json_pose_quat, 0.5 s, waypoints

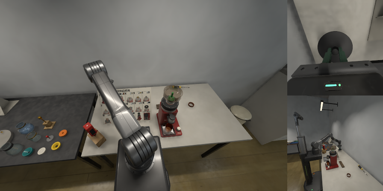R 698 308 66, 0 0 -100, -100 0 0, 23. Base. Camera -87 -5 817, 69 -6 -73, -8 -100 0
{"arm": {"position": [0.698, 0.308, 0.066], "rotation": [0.000, -0.708, 0.706, 0.001], "gripper": 0.023}, "base": [0.000, 0.000, 0.000]}

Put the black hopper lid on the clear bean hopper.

{"arm": {"position": [0.690, 0.292, 0.255], "gripper": 0.018}}
